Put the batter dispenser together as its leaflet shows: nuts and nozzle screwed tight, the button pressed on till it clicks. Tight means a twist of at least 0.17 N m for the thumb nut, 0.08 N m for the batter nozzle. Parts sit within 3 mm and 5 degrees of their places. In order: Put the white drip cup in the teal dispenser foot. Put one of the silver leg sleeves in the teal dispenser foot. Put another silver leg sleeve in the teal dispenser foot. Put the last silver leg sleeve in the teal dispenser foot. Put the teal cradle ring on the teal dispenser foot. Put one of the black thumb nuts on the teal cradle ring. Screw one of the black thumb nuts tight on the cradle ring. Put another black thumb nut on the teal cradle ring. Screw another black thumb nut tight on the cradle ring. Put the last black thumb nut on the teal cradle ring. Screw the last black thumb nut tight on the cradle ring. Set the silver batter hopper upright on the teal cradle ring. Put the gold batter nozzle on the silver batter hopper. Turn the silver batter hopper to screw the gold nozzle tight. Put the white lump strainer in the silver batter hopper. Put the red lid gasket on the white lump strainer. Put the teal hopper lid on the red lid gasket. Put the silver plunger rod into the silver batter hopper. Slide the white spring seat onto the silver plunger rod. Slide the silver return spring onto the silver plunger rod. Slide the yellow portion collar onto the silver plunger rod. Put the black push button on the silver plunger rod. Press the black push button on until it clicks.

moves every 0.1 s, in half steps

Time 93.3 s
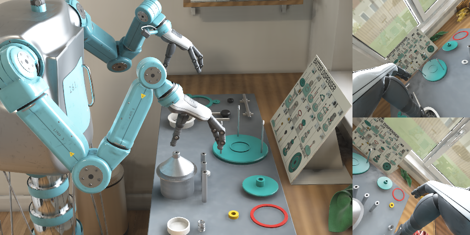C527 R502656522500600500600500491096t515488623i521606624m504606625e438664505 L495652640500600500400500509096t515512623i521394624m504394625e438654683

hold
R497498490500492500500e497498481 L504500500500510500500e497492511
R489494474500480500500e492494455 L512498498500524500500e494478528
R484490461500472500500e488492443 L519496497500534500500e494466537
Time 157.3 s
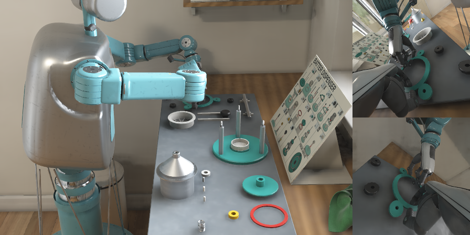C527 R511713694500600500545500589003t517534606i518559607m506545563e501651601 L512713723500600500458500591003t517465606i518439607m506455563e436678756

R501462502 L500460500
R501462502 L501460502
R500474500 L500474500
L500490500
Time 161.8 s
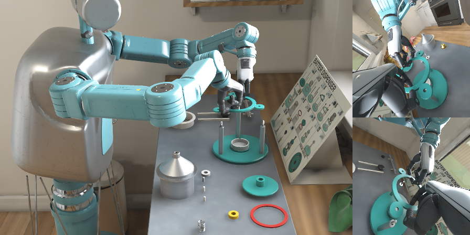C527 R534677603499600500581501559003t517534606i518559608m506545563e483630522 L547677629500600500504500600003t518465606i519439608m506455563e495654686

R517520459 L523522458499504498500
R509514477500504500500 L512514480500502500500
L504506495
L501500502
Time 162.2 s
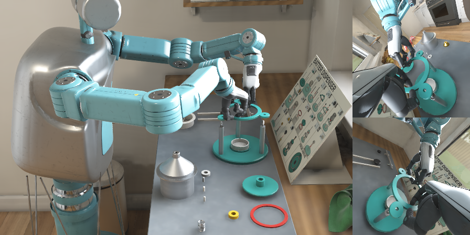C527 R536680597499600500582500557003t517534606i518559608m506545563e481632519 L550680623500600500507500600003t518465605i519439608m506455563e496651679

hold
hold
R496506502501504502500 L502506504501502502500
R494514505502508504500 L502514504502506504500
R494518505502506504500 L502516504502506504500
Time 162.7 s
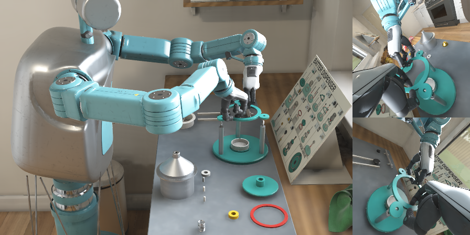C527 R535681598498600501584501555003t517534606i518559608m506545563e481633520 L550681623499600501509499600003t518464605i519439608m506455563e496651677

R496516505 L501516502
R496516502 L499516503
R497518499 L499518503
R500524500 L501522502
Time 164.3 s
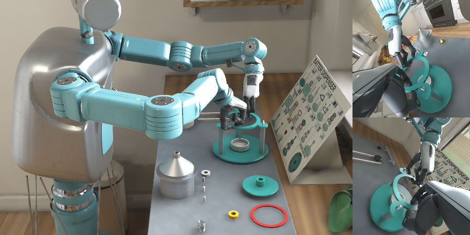C527 R535688598497600501584502554009t517530607i518563608m506545563e482637520 L550688623498600501510499599008t518468606i518435608m506455563e495654677

Rm500498507 Lm500502507
Rm500498508 Lt499504500m500502507
Rm500500506 Lm500501507
R500490500t500499500m500501504 L499490498m500500505
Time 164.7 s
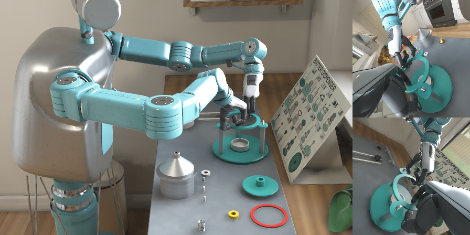C527 R535688598497600501584502554012t517527606i517567608m506543572e482637520 L550688623498600501510499599013t517473606i517433608m506457572e495654677

R502474499m500501503e500482500 L499472498
R501458497e497472499 L499456498
R499450498 L499452498
R500458500 L499462498
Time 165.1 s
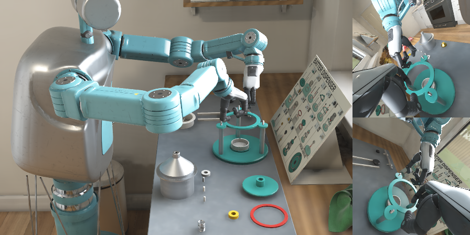C527 R535679598498600501584501554013t517527606i517567608m506543574e481632520 L550679623498600501510499599013t517473606i517433608m506457574e496649677

R500480500 L499482498
hold
hold
hold
R487490480 L498502526500496500500t500501500
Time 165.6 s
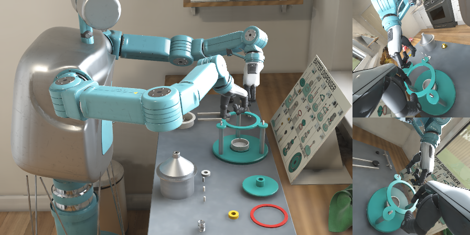C527 R535678598497600501584501554013t517527606i517567608m506543574e481631520 L550678623498600501510499599013t517473606i517433608m506457574e496648676

R475480457500498500500 L496502556500490500500i500499499
R462468436 L495500586500484500500
R454462425500496500500 L495500602500482500500t500502501
R450458418500496500500 L492502610500480500500t500502500
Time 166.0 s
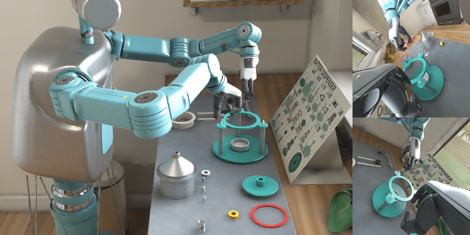C527 R527672586498600501583501555013t517527606i517567608m506543574e472630508 L549678639499600501500499600015t517474606i517432607m506457574e494655691

R450456413499496498500e427488434 L492502610500480500500i500499500e471522592
R448454414498494501500e423488439 L494500609500482500500e470512586
R447454417498494501500e422494446 L494500609500482500500t500501500i500498500
R452456417 L497502610500480500500i499499500
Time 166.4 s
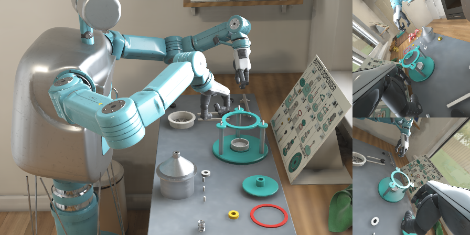C527 R517662568499600501581500558013t517527606i517567608m506543574e456628495 L547678662499600501486499599017t517475606i517431607m506457574e488658709

R454458416498496501500 L496506608500480500500t499502500i499498500
R455456415498496501500 L496520604500480500500
R461456417500496500500 L497536597500480500500t500503500i500498500
R468462431500496500500 L496556590500480500500t500502500
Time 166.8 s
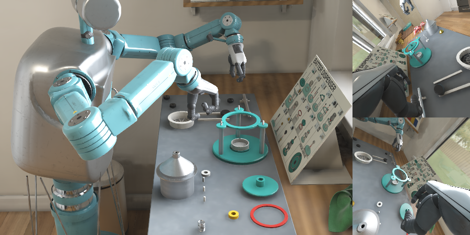C527 R507653550500600501580500560013t517527606i517567608m506543574e440630487 L547682684499600500471500596020t517477606i517429607m506457574e480661722

R475472448 L494572584500480500500t500502500i500498500
R485486472498498501500 L496578579502480499500
L497574572502482499500t500502500i500498500
L497560558501486497500
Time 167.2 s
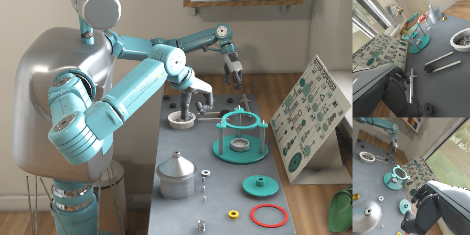C527 R504650543500600500579500562013t517527606i517567608m506543574e435631486 L546698701500600500458500591023t517479606i517427607m506457574e471667729

L497544542499490498500
L499522523500494500500
hold
L500502500
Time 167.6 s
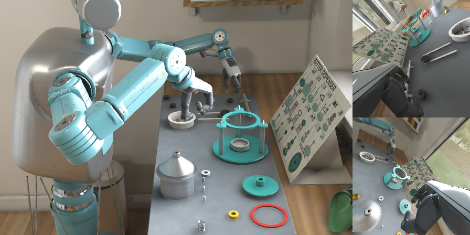C527 R504650543500600500579500561013t517527606i517567608m506543574e435631486 L545704707500600500454500589024t517481606i517426607m506457574e468668731

hold
L499504498
L500518500
L502534499
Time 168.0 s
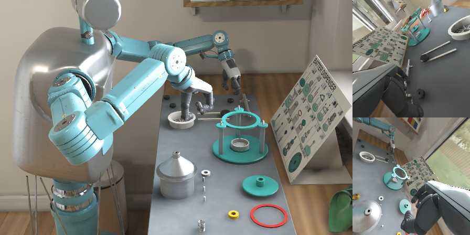C527 R504650543500600500579500561013t517527606i517567608m506543574e435631486 L545706707500600500454500589024t517481606i517426607m506457574e468669731

L502542499
L502542499
L500538500
L500530500
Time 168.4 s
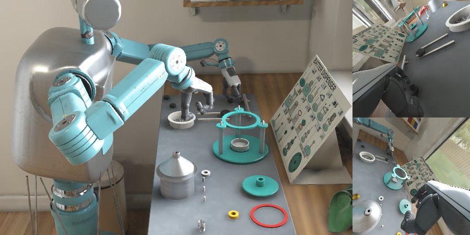C527 R504650543500600500579500561013t517527606i517567608m506543574e435631486 L546715707500600500454500589024t517481606i517426607m506457574e467672729

L500518500
hold
hold
Lt500498500i500503500
Lt501492500i501508500
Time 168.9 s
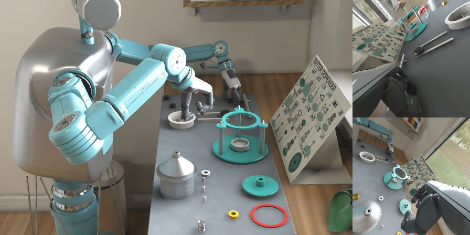C527 R504650543500600500579500561013t517527606i517567608m506543574e435631486 L546716707500600500454500589023t517480606i517427607m506457574e467673729

Lt501489500i501512500
Lt501490500i501510500
Lt500493500i500505500
Lt499502500i500500499
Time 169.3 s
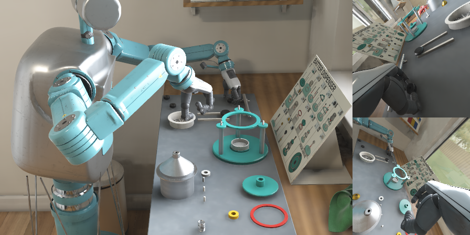C527 R504650543500600500579500561013t517527606i517567608m506543574e435631486 L546716707500600500454500589010t517471607i517436608m506457574e467673729

Lt499504499i500502498m500500499
Lt500502498i501505497m500500497
Lt501499498
L498492501t501495498i501505499m500500497
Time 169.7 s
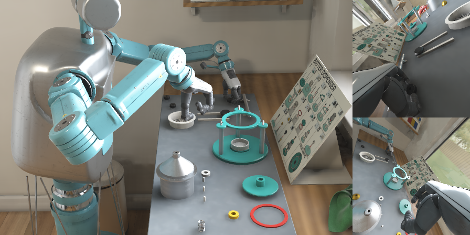C527 R504650543500600500579500561013t517527606i517567608m506543574e435631486 L546716707500600500454500589011t517474606i518438606m506457571e467673729

L497484499m500500497
L499472498t500496499i501505499m500500497
L502464499i501506498m500500497
L501460502t500497499i501507498m500500497
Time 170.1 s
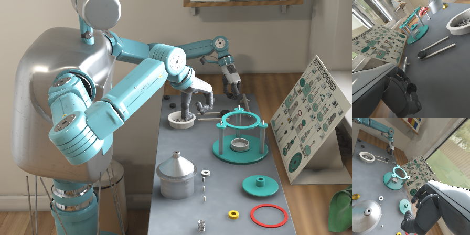C527 R504650543500600500579500561013t517527606i517567608m506543574e435631486 L546710707500600500454500589009t518471606i518437608m506457567e467671730

L498464501m500500497
L498478501
Li501507497m500499497
hold
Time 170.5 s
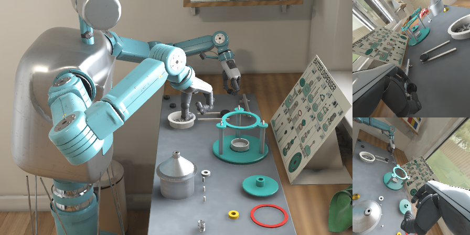C527 R504650543500600500579500561013t517527606i517567608m506543574e435631486 L545706707500600500454500589009t518471606i518437608m506456564e468670730

hold
L501482481500494500500
L501460463500486500500
L500440448500478500500e496488509
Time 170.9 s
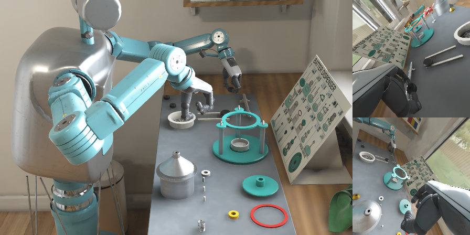C527 R504650543500600500579500561013t517527606i517567608m506543574e435631486 L546700702500600500448500585010t518471606i518437608m506456563e468669731

L498428440500474500500
L497422434500474500500
L498424427499474498500
L499434417497472499500
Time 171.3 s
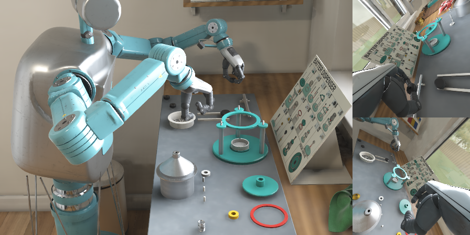C527 R504650543500600500579500561013t517527606i517567608m506543574e435631486 L545684687501600500432500573010t518471606i518437608m506456563e470666731

L497448409498472501500
L498468402498472501500
L498484397500472500500
L496494394499472498500
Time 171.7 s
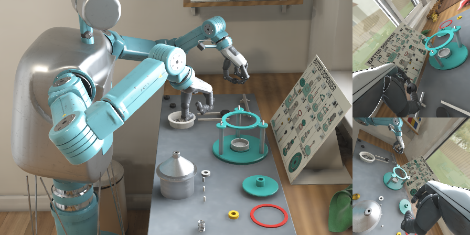C527 R504650543500600500579500561013t517527606i517567608m506543574e435631486 L545678666501600500418500558009t518471606i518437608m506456563e477666723

L498500393499472498500
L498500393497474499500
L498496393497474499500
L497496395500474500500
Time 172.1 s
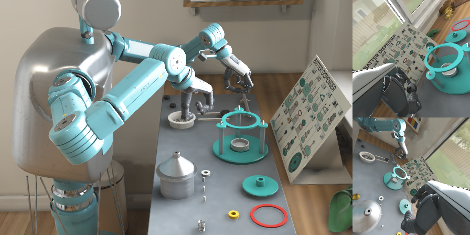C527 R504650543500600500579500561013t517527606i517567608m506543574e435631486 L544678643501600499409501541009t518471606i518437608m506456563e485667708

L497502404500476500500
L496516432500482500500
L497526463500490500500
L499520485499496498500
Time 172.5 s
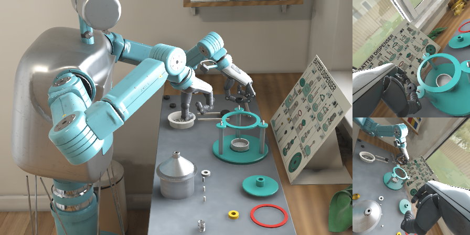C527 R504650543500600500579500561013t517527606i517567608m506543574e435631486 L544681631501600500405501530009t518471606i518437608m506456563e489668695

hold
hold
hold
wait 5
L498506501
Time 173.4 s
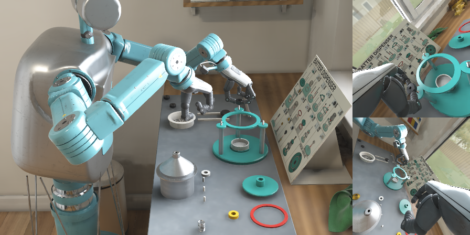C527 R504650543500600500579500561013t517527606i517567608m506543574e435631486 L544682631502600500405502530009t518471606i518437608m506456563e489668695

L498514501498500501500
L500520500501500502500
L500518500502500504500
L499512498
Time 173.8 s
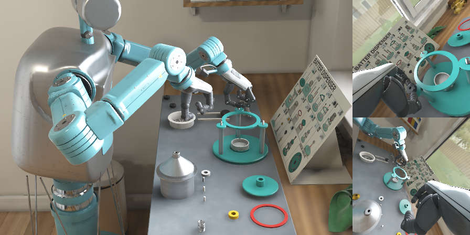C527 R504650543500600500579500561013t517527606i517567608m506543574e435631486 L543685631500600500405500530009t518471606i518437608m506456563e488670695

Lt499498499i501508496m500499500
hold
hold
L500502500500542500500
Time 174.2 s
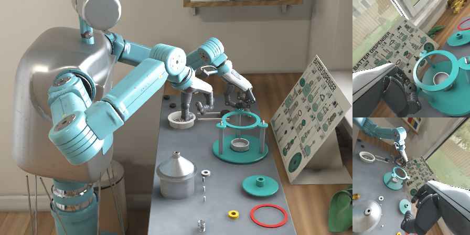C527 R504650543500600500579500561013t517527606i517567608m506543574e435631486 L543686630500600500406500533010t518471607i518437608m506455563e488670695

L502502499500582500500
L502502499500600500500
L502502499500602500500
L502502499500604500500
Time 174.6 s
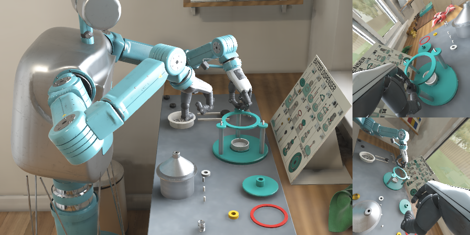C527 R504650543500600500579500561013t517527606i517567608m506543574e435631486 L544686630500600501450499587010t518471607i518437608m506455563e489667699

L503502496500604500500
L501502497498604501500
L501502497498600501500
L499502498500586500500
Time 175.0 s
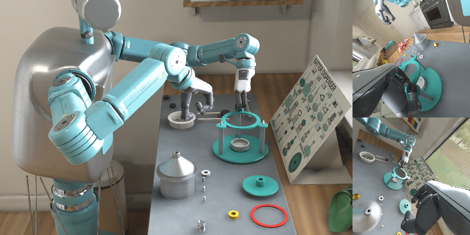C527 R504650543500600500579500561013t517527606i517567608m506543574e435631486 L544686629500600500521500598010t518471607i518437608m506455563e494658688

L499502498499572498500
L502502499499562498500i501507497
L500502500500540500500t500499499i501503499
L500500500502514499500t500501500i500500501
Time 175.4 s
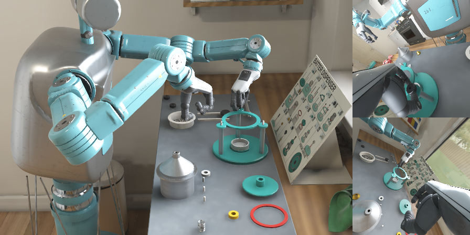C527 R504650543500600500579500561013t517527606i517567608m506543574e435631486 L544686629500600499555500584010t518471607i518437608m506455563e496647673

L503500501502480499500i500499500
L503502501500450500500t500502500i500499500
L502502504500434500500t499503500i499498499
L502500504500420500500t499504500i499496499e481556584
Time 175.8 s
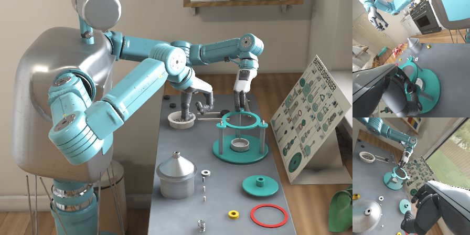C527 R504650543500600500579500561013t517527606i517567608m506543574e435631486 L544686629500600501521499598014t518474607i517434608m506455563e495655684

L500500504500404500500t499504500i499495500m500501505
L497500504498394501500t499501500m500500506
L497498504497390499500i500498500m500500506
L498496501497390499500m500500506
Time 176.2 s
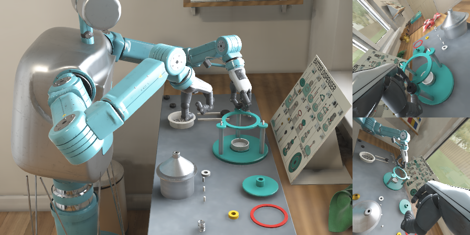C527 R504650543500600500579500561013t517527606i517567608m506543574e435631486 L544686630500600501447499585018t517476607i517430608m506455569e490665699

L498498501497388499500m500501505
L496498502498388501500m500501504
L496498502500388500500
L498498501500388500500t500495499i500505500
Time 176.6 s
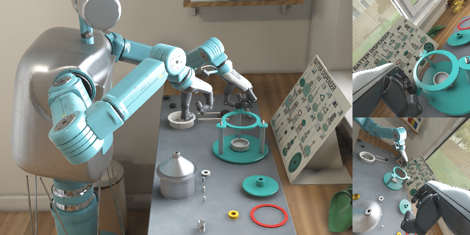C527 R504650543500600500579500561013t517527606i517567608m506543574e435631486 L543686631500600500402500520018t517476607i517430608m506456574e489667697

L497498499500388500500e517492425
L497498499500414500500e518476443
L497498499502460499500t500502500i500505500e513474477
R500500500 L500500500503516501500i501505500e506476524
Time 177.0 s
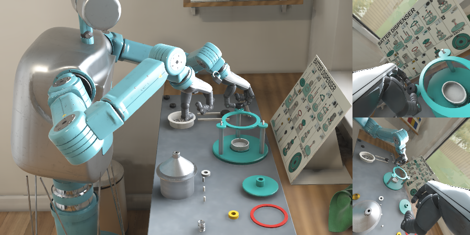C527 R504650543500600500579500561013t517527606i517567608m506543574e435631486 L543685630500600500403500474012t517473606i517435608m506456574e492664687

L503502501501568502500i500501500
L502502499501602502500t500498500i500501499m500500499
L502500499500612500500t501495499i501503498m500500497e484496572
L503500496498612501500i501504498
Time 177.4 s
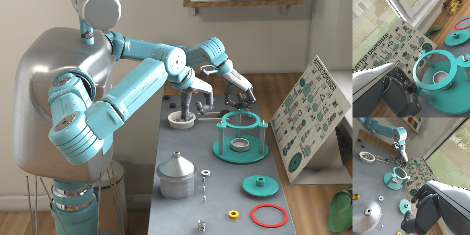C527 R504650543500600500579500561013t517527606i517567608m506543574e435631486 L544686631500600501410499543011t517472606i518436608m506456572e490663700

L503500496498612501500t501496498i501505498m500500497
L501498497498612501500m500500497
L500498496498612501500t501495499i501506498m500500497
L500498496498612501500t500496499m500500497
